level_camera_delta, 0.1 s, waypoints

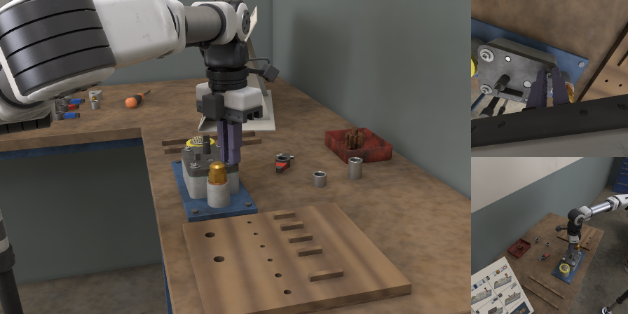R -19 305 799, 0 100 0, 71 0 -70, 10. Base. Camera 383, -1 36 93, 100 3 0

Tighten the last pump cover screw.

R500500500500532500490 B500500500
